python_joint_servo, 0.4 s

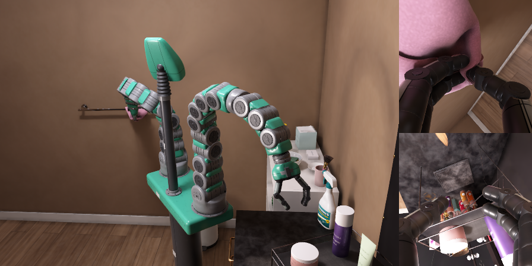R joints 77 1 7 23 -17 21 -48, 97 -750 404, 4 -42 -90, 88 -41 23, 40, tips 0 -29 146, 12 28 147, -12 28 147. L joints 88 2 23 29 -61 8 14, 24 821 272, 18 64 -75, -20 -72 -66, 0, tips 0 8 145, 12 -3 145, -12 -6 146. Camera -627 -1498 1095, 41 83 -38, 88 -47 -6
right.servo_j([1.338, 0.009, 0.116, 0.400, -0.301, 0.360, -0.836])
right.gripper.move(0.040)
right.move_thumb(0.000, -0.029, 0.146)
right.move_index(0.012, 0.028, 0.147)
right.move_middle(-0.012, 0.028, 0.147)
left.servo_j([1.539, 0.038, 0.403, 0.506, -1.072, 0.148, 0.238])
left.gripper.move(0.000)
left.move_thumb(0.000, 0.008, 0.145)
left.move_index(0.012, -0.003, 0.145)
left.move_middle(-0.012, -0.006, 0.146)

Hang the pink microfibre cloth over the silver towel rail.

right.move_middle(-0.012, 0.027, 0.147)
left.servo_j([1.538, 0.038, 0.403, 0.506, -1.071, 0.148, 0.240])
left.gripper.move(0.032)
left.move_thumb(0.000, 0.024, 0.145)
left.move_index(0.012, -0.026, 0.147)
left.move_middle(-0.012, -0.023, 0.147)
